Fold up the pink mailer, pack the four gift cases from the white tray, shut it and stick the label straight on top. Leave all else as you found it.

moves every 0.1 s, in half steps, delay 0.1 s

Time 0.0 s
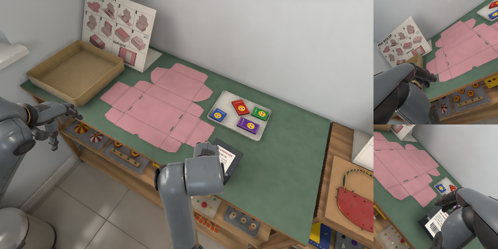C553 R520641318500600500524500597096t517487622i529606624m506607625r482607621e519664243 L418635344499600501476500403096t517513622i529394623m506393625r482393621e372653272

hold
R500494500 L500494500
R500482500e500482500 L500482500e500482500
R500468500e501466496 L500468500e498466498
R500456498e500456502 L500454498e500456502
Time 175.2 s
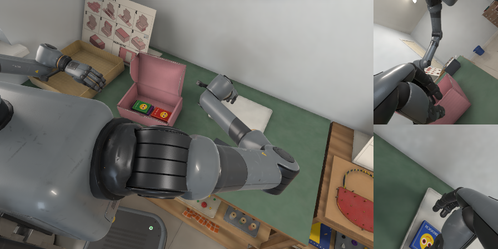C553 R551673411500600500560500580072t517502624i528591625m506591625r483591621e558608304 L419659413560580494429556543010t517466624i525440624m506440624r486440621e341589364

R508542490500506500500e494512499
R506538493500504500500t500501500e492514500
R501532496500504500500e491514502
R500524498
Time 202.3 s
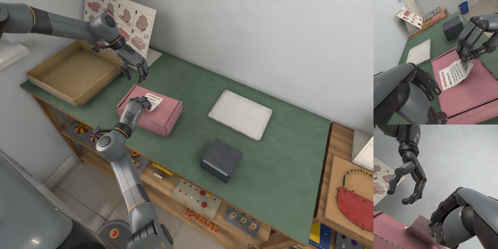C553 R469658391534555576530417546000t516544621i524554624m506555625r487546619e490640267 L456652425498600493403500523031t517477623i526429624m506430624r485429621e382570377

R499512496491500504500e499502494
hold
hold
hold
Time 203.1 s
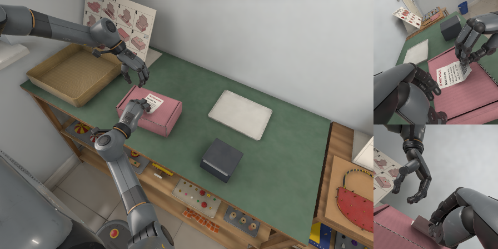C553 R469661390532561572533421552000t517543621i524554624m506554623r487547619e490640267 L457657419498600493403500523031t517477623i526429624m506430624r485429621e381571377

L504530480
L501524494
Rt505522490m500486492r500497499 L502516500
R504502501 L500512500
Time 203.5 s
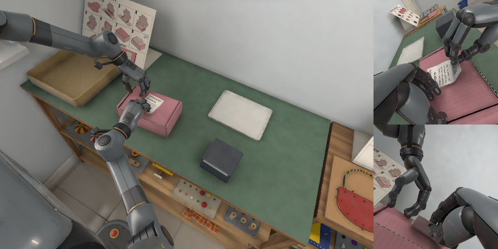C553 R469661390532561572533421552000t517543621i524554624m506554623r487547619e490640267 L458663416498600494402499522031t517477623i526429624m506430624r485429621e380573377

R509492506 Lm500499501
R512482513
R513478515m500487492r500499500
R511476517 Lm500498502
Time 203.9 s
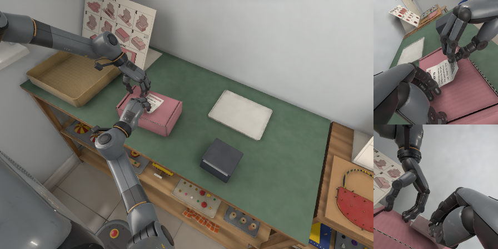C553 R470659391532561572533421552000t517543621i524554624m506553623r488545618e491640267 L459663416499600494402500522030t517477623i526429624m506431623r485430621e380573377

R509474516 Lm500497502
R507472516e513492513
R509474514e520488519 Lm500496502
R509478514e515490516 Lm500496502
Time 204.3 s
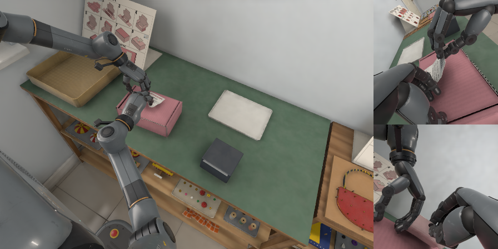C553 R472652395532561572533421552000t517543621i524554624m506553623r488545619e493638271 L459663416499600494402500522030t517477623i526429624m506431624r485429621e380573377

R509476514 Lm500496503
R507476514 Lm500495503
R505478513
R507480514
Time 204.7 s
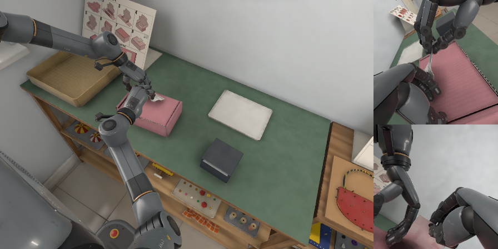C553 R473648397532561572533421552000t517543621i524554624m506553623r488545619e494637272 L459663416499600494402500522030t517477623i526429624m506431624r485429621e380573377

R508478512 Lm500495503
R504478509 Lm500494503
R503476507
R503476507
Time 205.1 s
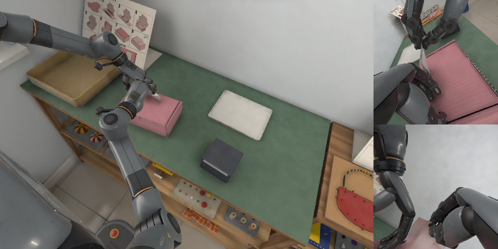C553 R474643399532561572533421552000t517543621i524554624m506553623r488545619e494637274 L459663416499600494402500522030t517477623i526429624m506431624r485429621e380573377

R503486505
Lm500493502
hold
R500502502
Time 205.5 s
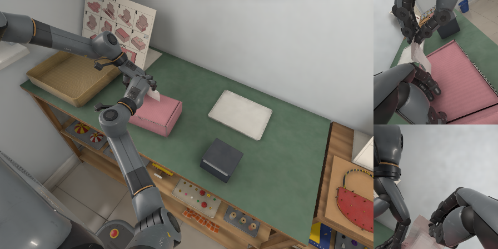C553 R475639400532561572533421552000t517543621i524554624m506553623r488545619e494636274 L458663416499600494402500522031t517477623i526429624m506431624r485429621e380573377

Lm500493503
Lm500493503
hold
R501502504
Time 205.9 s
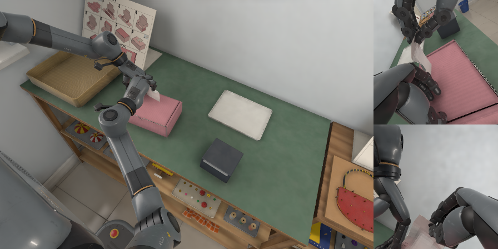C553 R474639400532561572533421552000t517543621i524554624m506553623r488545619e494636274 L458663416499600494402500522031t517477623i526429624m506430624r485429621e380573377

hold
Lm500492503
hold
hold
Rt505521490m500486491r500501501 L495500503
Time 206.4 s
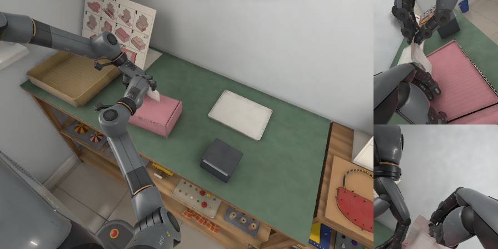C553 R474639400532561572533421552000t517543621i524554624m506553623r488545619e494636274 L458663416499600494402500522031t517477623i526429624m506430624r485429621e380573377

L490488508
L480478516
R500500500i498481491r500502500 L473474519m500503499
L481482510m500506498
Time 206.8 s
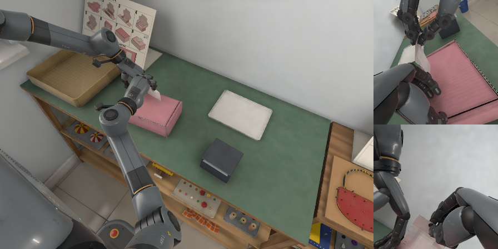C553 R475640400532562572533422552000t517543621i524554624m506553623r487546620e494636274 L456661418498600494402500522035t517477623i526429624m506423627r485429621e379572377

hold
Rr500498499 Lm500504498
Lm500502499
R500502500 L502500502
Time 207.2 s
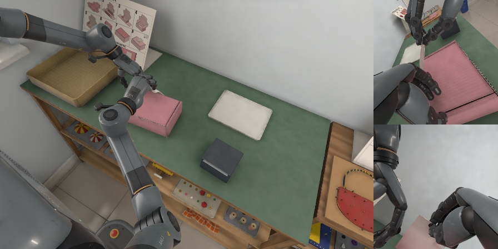C553 R474639400532561572533421552000t517543622i524553624m506553623r487547619e494636274 L453658419498600494402500522032t517477623i526429624m506429625r485429621e378570376

R497506495505496495500 L501492504
R494510489510492492500 L504484509
R497512487510490492500 L508482512
R498514489510490492500 L508484512
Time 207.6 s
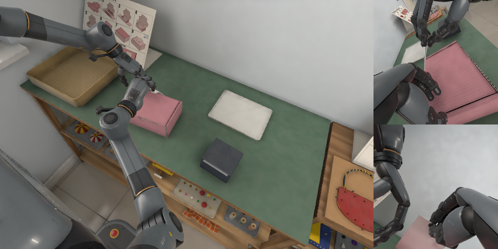C553 R474641399531557576528418550000t517543622i524553624m506553623r488545619e497636273 L454656421498600494402500522031t517477623i526429624m506430624r485429621e379570377

R498514489512490490500 L506484511
R494514489512490490500 L506482511
R494514489510490492500 L508482512
R496512489510492492500 L506484511
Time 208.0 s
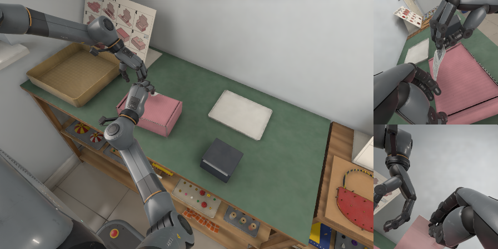C553 R473643397529548582520413544000t517543622i524553624m506553623r488545619e502636272 L455653423498600494402500522031t517477623i526429624m506430624r485429621e380569377

R499506494507494495500 L505490505
hold
hold
R498500500 L498500502
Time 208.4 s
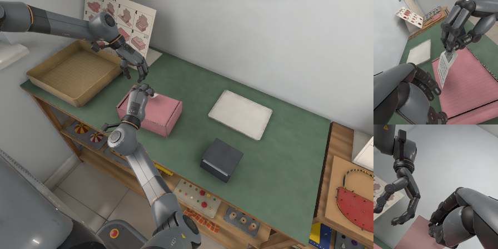C553 R472644396527543586514410541000t517543622i524553624m506553623r488545619e505635271 L457651424498600494402500522031t517477623i526429624m506430624r485429621e381569377

hold
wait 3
R500500498
hold
hold
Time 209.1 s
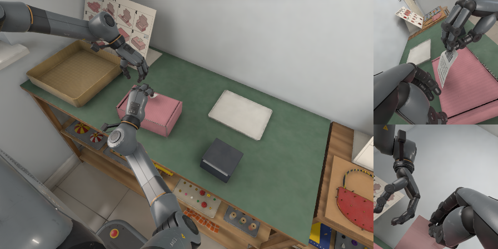C553 R472644396527543586514410541000t517543622i524553624m506553623r488545619e505635271 L456651425498600494402500522031t517477623i526429624m506430624r485429621e381569377

hold
R500508500t504520491i498481490
R500516500
R499520496
R496520491
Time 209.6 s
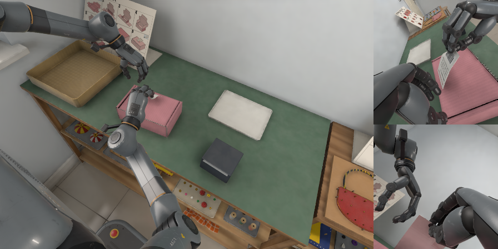C553 R472646396527543586515410541000t517542622i524553624m506553623r488545619e504635271 L456651425498600494402500522031t517477623i526429624m506430624r485429621e381569377

R493522486
R493524484498500502500
R495522487496500501500
R495522487496500501500
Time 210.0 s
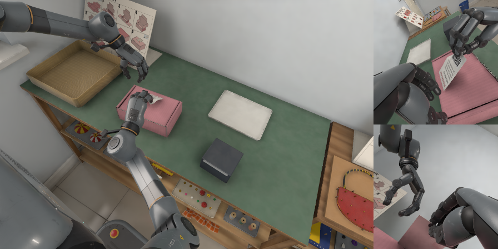C553 R471652393527544585515410542000t517542622i524553624m506553623r488545619e504636269 L456651425498600494402500522031t517477623i526429624m506430624r485429621e381569377

R494524489493500503500
R496522491489500506500
R497518493486500507500
R499518496484500507500
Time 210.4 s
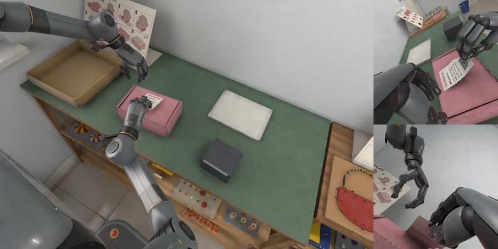C553 R470656391526549583517413547000t517542622i524553624m506553623r488545619e503637268 L456651425498600494402500522031t517477623i526429624m506430624r485429621e381569377

R498516498484500507500
R498514498487500505500
R498510498491500504500
hold
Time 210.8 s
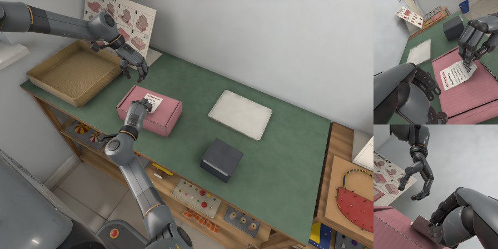C553 R470660390523560577521420556000t517542622i524553624m506553623r488546619e501639265 L456651425498600494402500522031t517477623i526429624m506430624r485429621e381569377

hold
hold
L522508482
L545516465
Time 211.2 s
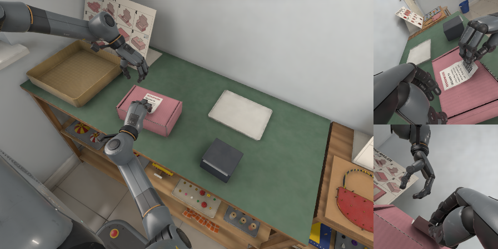C553 R470661390523561576522421557000t517542622i524553624m506553623r487546619e501639265 L456651425498600494402500522031t517477623i526429624m506430624r485429621e381569377

L554518459
L552518460
L547520463
Rt504521490m500487492r500498499 L542522468
